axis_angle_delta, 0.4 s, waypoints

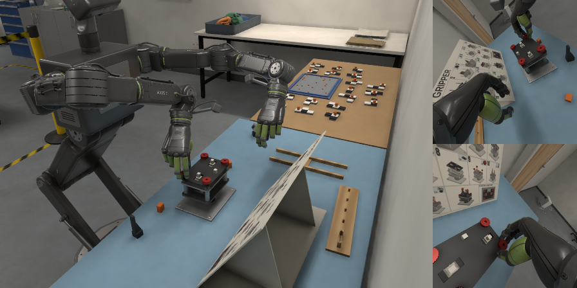R 455 -111 130, 1 0 -100, 37 -93 0, 17, tips 16 30 124, 24 62 125, 6 62 125, -10 42 56, -22 41 51. L 609 122 161, 1 0 -100, -10 99 0, 29, tips 15 -25 124, 23 -69 125, 7 -70 126, -10 -40 66, -22 -39 60. Base. Camera 930 -747 673, -43 75 -50, 87 49 -2

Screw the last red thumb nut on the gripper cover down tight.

right position: -0.1 0.2 0.0; rotation: 0.05 0.26 -0.96 2.1; gripper: 0.2; thumb: -0.1 0.2 0.0; index: -0.1 -0.1 0.0; middle: 0.0 -0.1 0.0; ring: -0.1 0.1 0.0; little: 0.0 0.0 0.0
left position: 0.0 -0.1 0.1; gripper: 2.9; thumb: 0.0 0.0 0.0; index: 0.0 0.1 0.0; middle: 0.0 -0.1 0.0; ring: 0.0 0.0 -0.1; little: 0.0 0.0 0.0
base: 0.0 0.0 0.0
